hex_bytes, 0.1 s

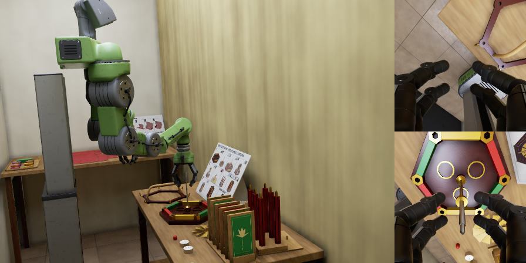R -81 481 1748, 0 100 -1, 99 0 -10, 38, tips 19 -27 146, 18 27 147, -18 27 147, -18 -27 147. L -396 442 2102, 0 100 -1, 89 0 -45, 30, tips 18 23 147, 18 -23 147, -18 -23 147, -18 23 147. Base. Camera 642, -1 14 99, 100 6 0

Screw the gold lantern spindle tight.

7F680E7F0800800800C057FD83D8028007C57F88007C580180083B801800800800800800800C2F800800800800800800800800800800800800800800800
